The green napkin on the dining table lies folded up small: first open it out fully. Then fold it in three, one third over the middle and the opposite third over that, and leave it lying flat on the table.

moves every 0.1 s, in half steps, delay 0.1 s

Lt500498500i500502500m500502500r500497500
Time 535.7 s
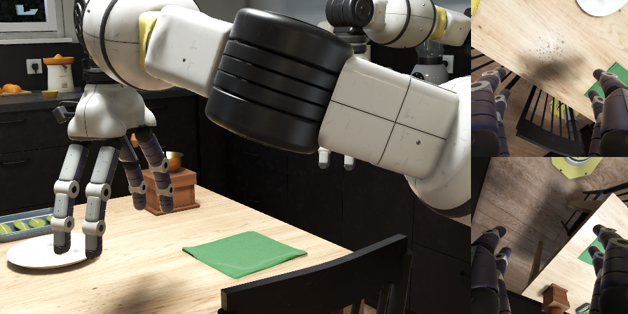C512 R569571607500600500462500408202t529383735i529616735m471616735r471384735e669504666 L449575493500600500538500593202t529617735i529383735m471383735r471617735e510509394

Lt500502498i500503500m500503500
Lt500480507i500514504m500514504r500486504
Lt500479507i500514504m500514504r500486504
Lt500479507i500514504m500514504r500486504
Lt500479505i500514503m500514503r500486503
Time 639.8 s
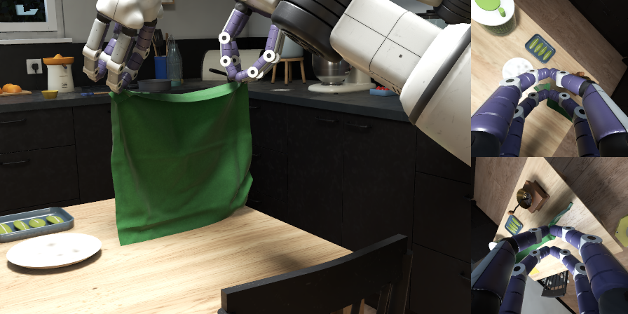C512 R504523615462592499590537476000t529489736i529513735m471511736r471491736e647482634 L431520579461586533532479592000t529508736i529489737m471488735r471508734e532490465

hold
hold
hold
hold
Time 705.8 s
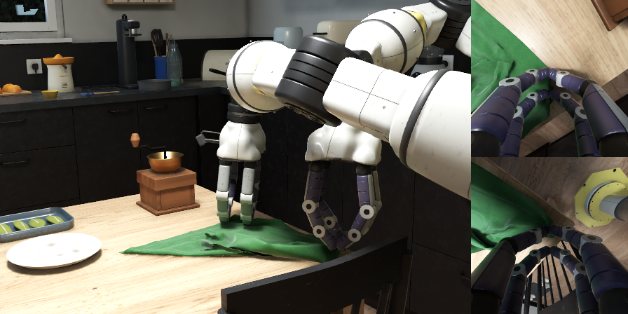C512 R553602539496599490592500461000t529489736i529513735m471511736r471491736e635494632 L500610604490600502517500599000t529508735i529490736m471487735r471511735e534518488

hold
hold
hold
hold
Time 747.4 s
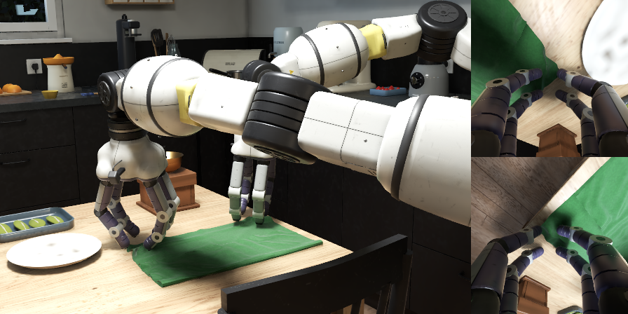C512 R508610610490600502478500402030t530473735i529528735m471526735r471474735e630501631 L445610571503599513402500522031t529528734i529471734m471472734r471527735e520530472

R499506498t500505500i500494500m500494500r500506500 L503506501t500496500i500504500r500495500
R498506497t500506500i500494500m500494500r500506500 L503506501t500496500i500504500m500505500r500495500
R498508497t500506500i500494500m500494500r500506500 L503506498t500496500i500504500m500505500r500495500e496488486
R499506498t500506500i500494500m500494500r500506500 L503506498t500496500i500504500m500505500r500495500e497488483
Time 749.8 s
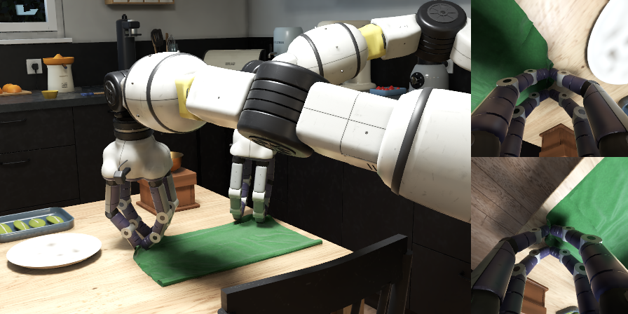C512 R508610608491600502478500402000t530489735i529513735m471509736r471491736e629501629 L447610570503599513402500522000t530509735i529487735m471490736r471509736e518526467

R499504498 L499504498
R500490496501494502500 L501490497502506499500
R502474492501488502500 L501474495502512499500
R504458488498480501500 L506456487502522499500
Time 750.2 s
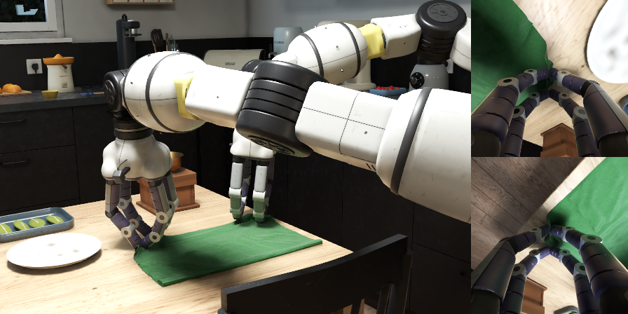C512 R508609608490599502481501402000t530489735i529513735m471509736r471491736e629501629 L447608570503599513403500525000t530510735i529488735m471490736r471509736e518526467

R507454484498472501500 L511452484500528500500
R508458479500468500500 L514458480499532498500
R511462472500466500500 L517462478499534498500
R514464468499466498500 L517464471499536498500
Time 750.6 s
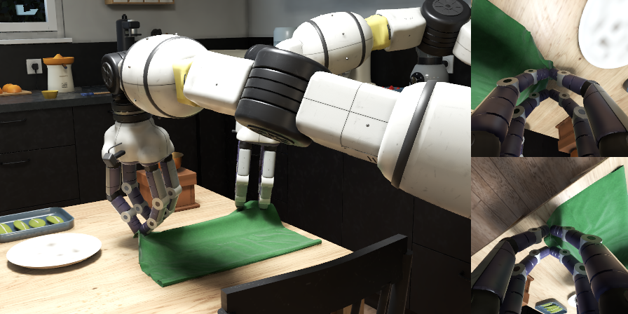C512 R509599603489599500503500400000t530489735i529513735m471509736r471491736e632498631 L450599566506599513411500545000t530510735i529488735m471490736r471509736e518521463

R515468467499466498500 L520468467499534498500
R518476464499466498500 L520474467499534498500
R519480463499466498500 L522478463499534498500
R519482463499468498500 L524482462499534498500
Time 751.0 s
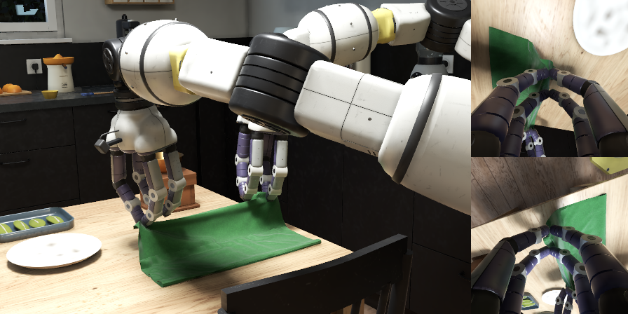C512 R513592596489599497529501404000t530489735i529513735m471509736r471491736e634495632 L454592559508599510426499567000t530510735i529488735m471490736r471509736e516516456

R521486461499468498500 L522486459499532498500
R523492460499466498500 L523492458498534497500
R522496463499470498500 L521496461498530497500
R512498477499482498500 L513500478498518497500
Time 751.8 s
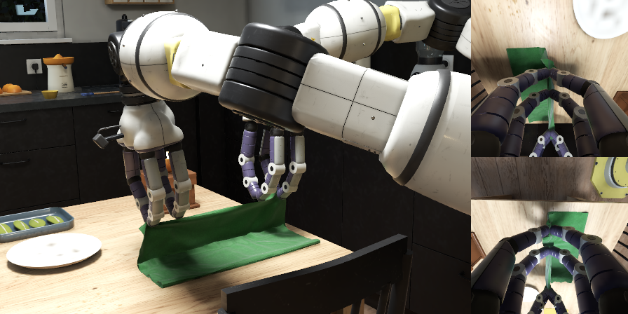C512 R519589585491599495556501417000t530489735i529513735m471509736r471491736e636494633 L461589549511599506450500586000t530509734i529489735m471490736r471509736e512513442

R502500499 Lt499489495i500515493m500519491r500480491
L500500500
Lt500489495i500516493r500480491
hold
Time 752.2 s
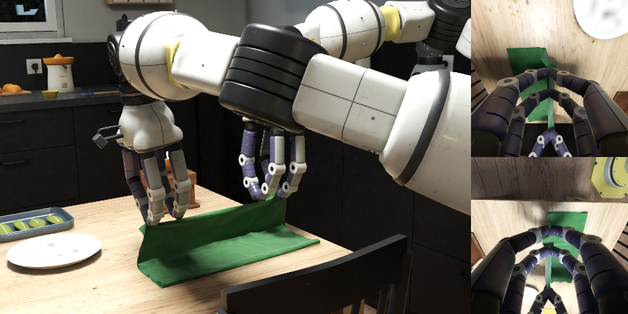C512 R519589585491599494556500417000t530489735i529513735m471509736r471491736e636495633 L460589548511599506450500586000t530509735i529488735m471490736r471509736e512513443

hold
hold
hold
hold
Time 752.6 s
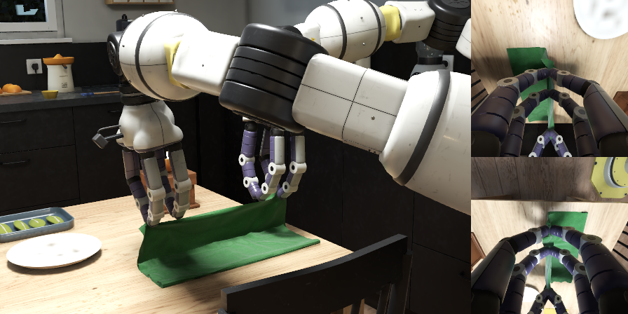C512 R519589585491599494556500417000t530489735i529513735m471509736r471491736e636495633 L461589548511599506450500586000t530509735i529489735m471490736r471509736e512513443

hold
hold
hold
hold
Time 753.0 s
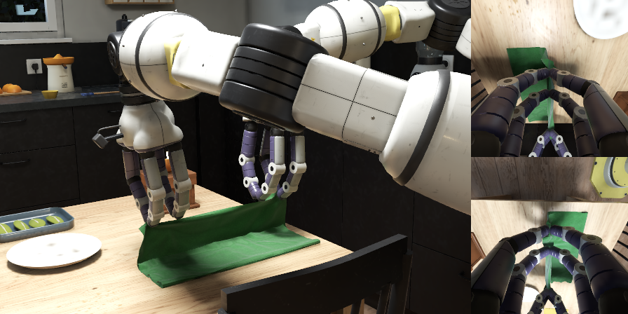C512 R519589585491599494556500417000t530489735i529513735m471509736r471491736e636495633 L461589548511599506450500586000t530509735i529489735m471490736r471509736e512513443

hold
hold
hold
hold
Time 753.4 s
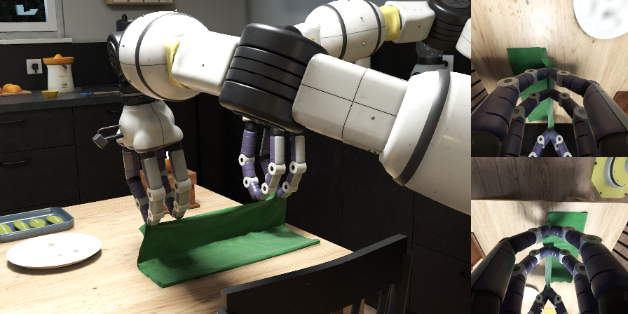C512 R519589585491599494556500417000t530489735i529513735m471509736r471491736e636495633 L461589548511599506450500586000t530509735i529489735m471490736r471509736e512513443

hold
hold
hold
hold
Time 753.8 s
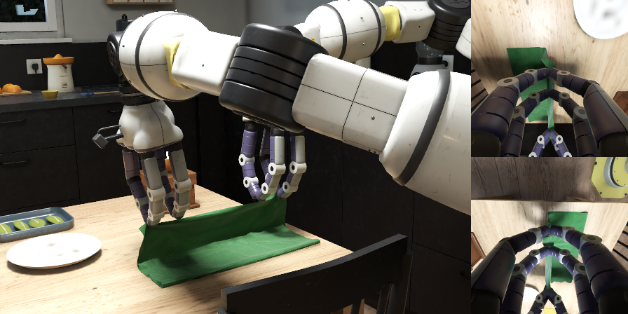C512 R519589585491599494556500417000t530489735i529513735m471509736r471491736e636495633 L461589548511599506450500586000t530509735i529489735m471490736r471509736e512513443

hold
hold
hold
hold
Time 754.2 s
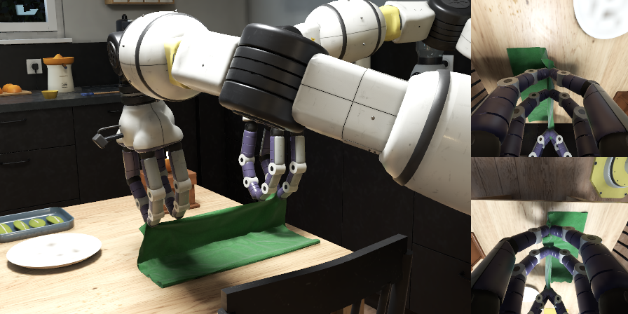C512 R519589585491599494556500417000t530489735i529513735m471509736r471491736e636495633 L461589548511599506450500586000t530509735i529489735m471490736r471509736e512513443

hold
hold
hold
hold
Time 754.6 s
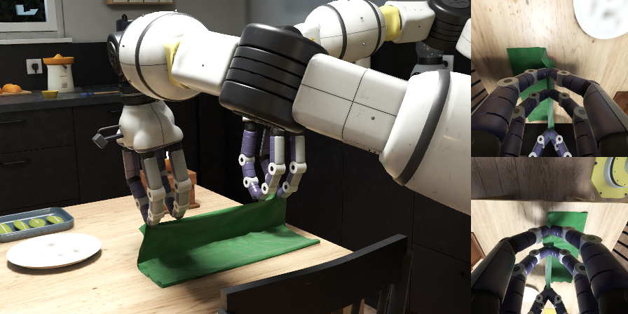C512 R519589585491599494556500417000t530489735i529513735m471509736r471491736e636495633 L461589548511599506450500586000t530509735i529489735m471490736r471509736e512513443

hold
hold
hold
R509502483500484500500e502496499 L510502482500514500500
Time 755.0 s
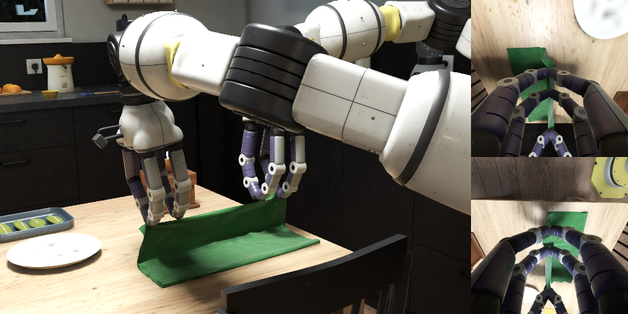C512 R519589585491599494556500417000t530489735i529513735m471509736r471491736e636495633 L461589548511599506450500586000t530509735i529489735m471490736r471509736e512513443

R520504467500470500500 L519504465500530500500
R523508458500466500500 L521506457501534502500t500488494i500518492m500521490r500479490
R525512459500466500500 L520512460500534500500t500486493i500521490m500525488r500475488
R523518465499468498500 L519518463501534497500t500484492i500524488m500528486r500472486e493498465
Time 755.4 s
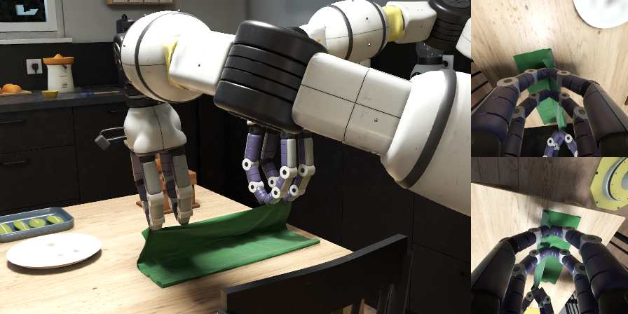C512 R523591578492599493572501431000t530489735i529513735m471509736r471491736e636495634 L464590541511599504468500595000t530509734i529489735m471490736r471509736e511512435

R523522468499468498500 L519522465501534497500t500481491i500527487m500531485r500469484e492504467
R522526470499466498500 L517524466499534498500t500479490i500530485m500534483r500466482
R519530474499466498500 L515530470499534498500t500477489i500533483m500536481r500463480
R519536477499466498500 L509538473499534498500
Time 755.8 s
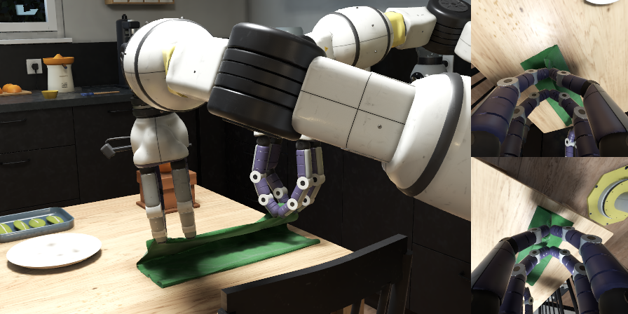C512 R528596571494599492587501451000t530489735i529513735m471509736r471491736e635497635 L468595534511599501494499600000t530509734i529489735m471490736r471509736e509512427

R515538479499468498500 L509540476499532498500
R510538485499474498500 L507538481499526498500
R508538490499480498500 L504536488498520501500
R506534494497486499500 L503534493498514501500
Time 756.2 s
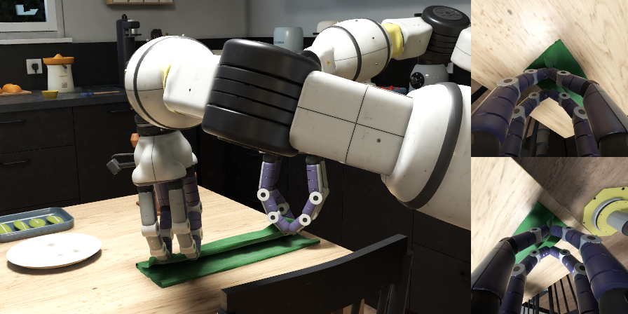C512 R531604567497600490596500473000t530489735i529513735m471509736r471491736e633503636 L470604529511599498517500598000t530508734i529489735m471490736r471509736e507517422

R503524498497492499500 L502526499500506500500
R502512499 L502512499
L500502500500500500500t500480490i500530485m500533483r500466482
L500500500t500485493i500522490m500526488r500474488
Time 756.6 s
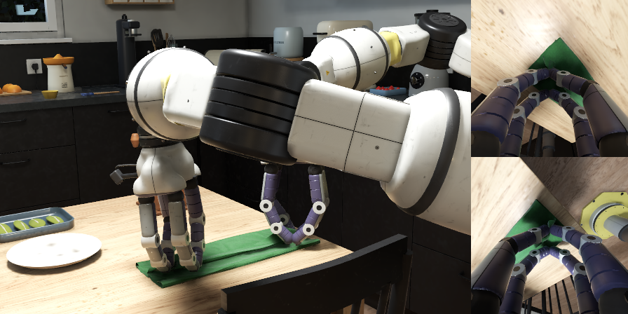C512 R532609566498599489598499478000t530489735i529513735m471509736r471491736e632507638 L470609528511599497522500598000t530508734i529489735m471490736r471509736e506519421

Lt500490495i500516493m500519491r500481491
hold
L500500500501500502500r500480491
R500500500501500502500
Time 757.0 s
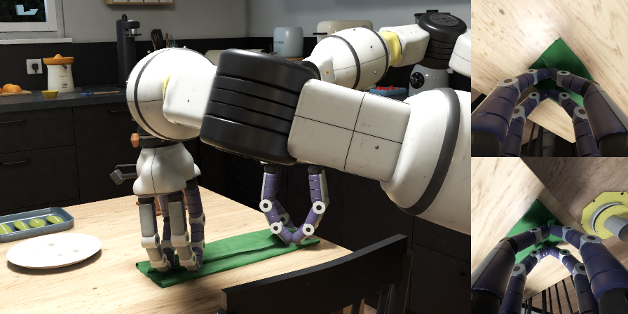C512 R532608566498599489597499478000t530489735i529513735m471509736r471491736e632507638 L470609528510599498522500598000t530509734i529489735m471490736r471510736e506519421

hold
hold
hold
hold
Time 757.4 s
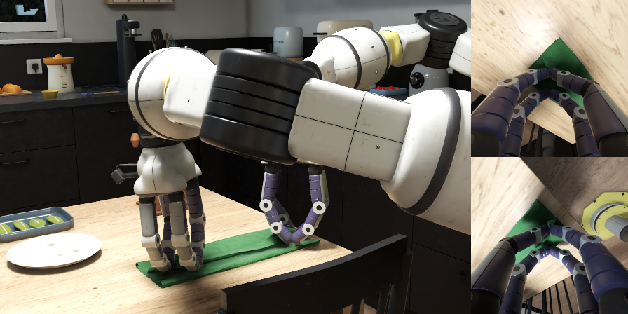C512 R532608566497599490597500478000t530489735i529513735m471509736r471491736e632507638 L470609528510599498522500598000t530509734i529489735m471490736r471509736e506519421

hold
hold
Rt500521489i500470485m500470484r500529484 Lt500493496i500512494m500515492r500485492
Rt500503495i500491493m500492493r500508493 Lt500506498i500498497m500499496r500501496
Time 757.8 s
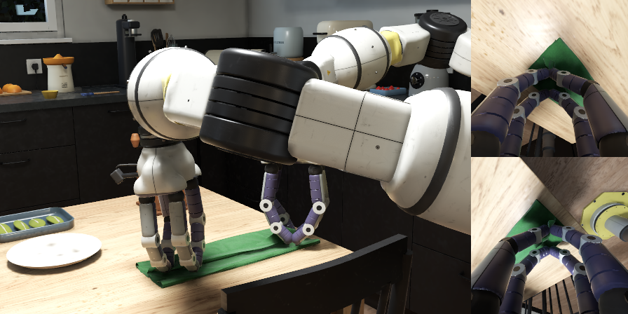C512 R532608566497599490597500478000t530489735i529513735m471509736r471491736e632507638 L470609528510599498522500598000t530509734i529489735m471490736r471509736e506519421

Rt500485498i500512498m500515498r500485498 Lt500518500i500484499m500483498r500517498
Rt500480500i500519500m500522500r500478500 Lt500520501i500479501m500479500r500522500
Rt500479502i500522502 Lt500517501i500481502r500519501
Rt500491501i500512501m500512501r500488501 Lt500507501i500491502
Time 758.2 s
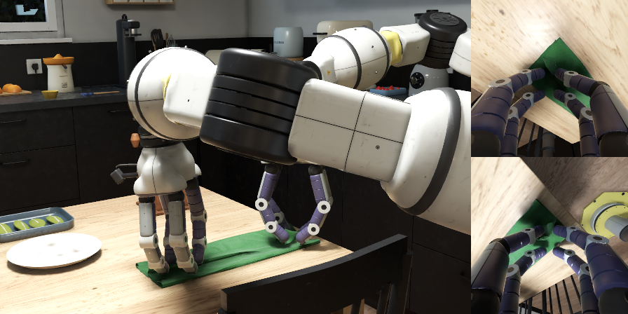C512 R532608566497599490597500478027t530472734i529525734m471525734r471475734e632507638 L470609528510599498522500598029t530528734i529473734m471473734r471526734e506519421

Rt500499500i500503500 Lt500502500i500497500
hold
hold
R500498500 L500498500
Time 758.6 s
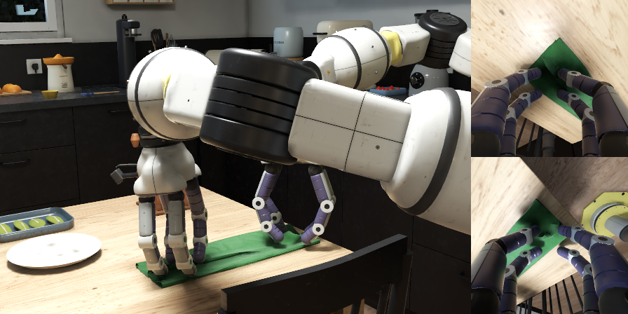C512 R532608566497599490597500478038t530468735i529532734m471532734r471468734e632507638 L470609528510599498522500598038t530532734i529468734m471468735r471532734e506519421

R498496501 L501496502
R497496502 L500496504
R497496502 L500496504
R494498501 L501498506
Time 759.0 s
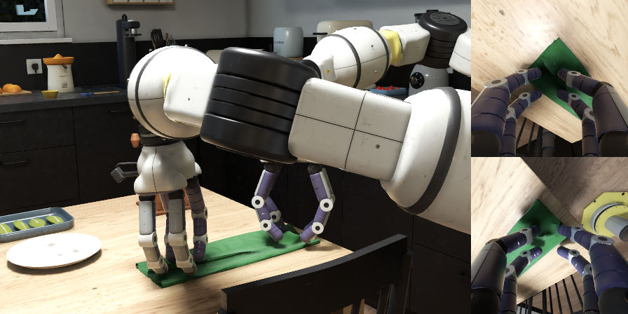C512 R531608566497599490597500478038t530468735i529532734m471532734r471468734e632506637 L470608529510599498522500598038t530531734i529468734m471468735r471532734e507519421

R494498501 L501498506
R494500501 L502500508
R494502501 L501502506
R494504501 L501504506
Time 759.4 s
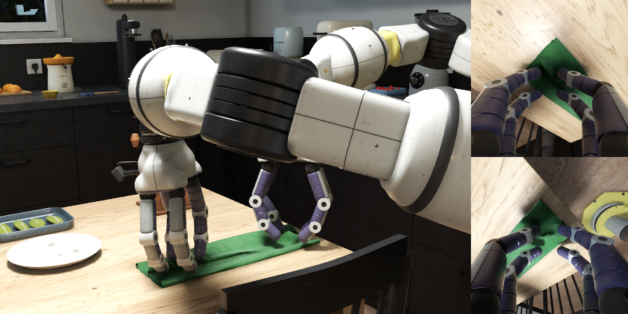C512 R530608567497599489597500478038t530468735i529532734m471532734r471468734e631507637 L471608530510599498522500598038t530532734i529468734m471468735r471532734e507519423

R496506500 L501506502
R498508501 L501508502
R508506498e503492498 L498506492e499496494
R520504495 L495504480e500494484
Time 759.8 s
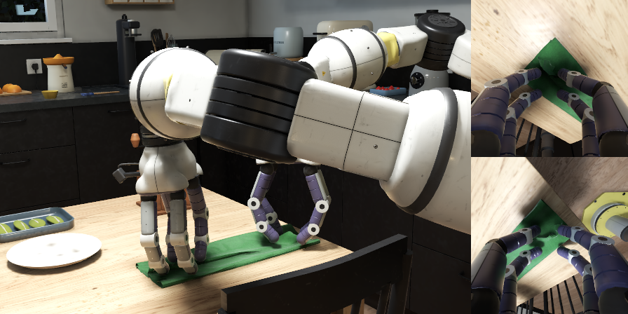C512 R529609567498599490597500478038t530468735i529532734m471532734r471468734e631508637 L471609531510599498522500598038t530532734i529468734m471468735r471532734e507519423

R531500493 L495500468
R537500492 L492500463
R541500491 L490500460
R541498491 L490498457
